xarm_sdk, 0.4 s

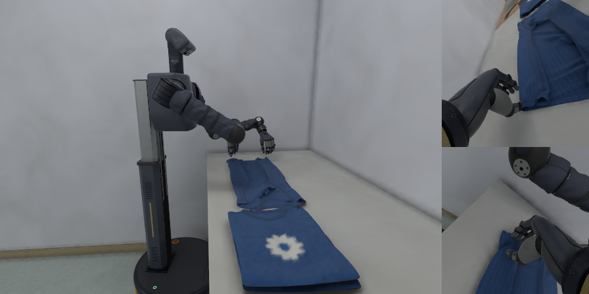R 303 233 68, 0 -2 -100, -12 99 -2, 32, tips 15 23 124, 21 70 125, 4 71 125, -12 71 122, -27 73 110. L 527 306 64, 5 -10 -99, -42 90 -11, 28, tips 15 -25 125, 21 -68 125, 4 -69 125, -13 -69 122, -27 -71 110. Base. Camera 378 -1178 447, -9 97 -23, 100 9 -2
right.set_servo_cartesian([303.4, 233.0, 68.3, -178.7, -0.2, -173.3])
right.set_gripper_position(285)
right.move_thumb(14.9, 23.3, 123.9)
right.move_index(21.0, 70.4, 125.1)
right.move_middle(4.0, 70.7, 125.3)
right.move_ring(-12.4, 71.0, 122.1)
right.move_little(-27.2, 73.3, 109.5)
left.set_servo_cartesian([527.5, 306.0, 63.8, -173.5, -0.1, -155.3])
left.set_gripper_position(252)
left.move_thumb(15.0, -25.1, 124.6)
left.move_index(21.0, -68.3, 125.1)
left.move_middle(3.9, -68.7, 125.3)
left.move_ring(-12.9, -69.3, 122.0)
left.move_little(-27.1, -70.6, 109.5)
base.move(0.0, 0.0, 0.0)

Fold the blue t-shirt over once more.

right.set_servo_cartesian([304.3, 259.0, 52.6, -176.6, 0.1, -173.3])
right.set_gripper_position(292)
right.move_thumb(15.0, 22.8, 123.9)
right.move_index(21.0, 70.6, 125.1)
right.move_middle(4.0, 71.0, 125.1)
right.move_ring(-12.4, 70.7, 122.0)
right.move_little(-27.2, 73.1, 109.5)
left.set_servo_cartesian([523.9, 314.1, 46.3, -173.0, 0.0, -158.8])
left.set_gripper_position(254)
left.move_thumb(15.1, -24.6, 124.7)
left.move_index(21.0, -68.5, 125.1)
left.move_middle(4.0, -68.9, 125.2)
left.move_ring(-12.9, -69.4, 122.0)
left.move_little(-27.1, -70.9, 109.5)
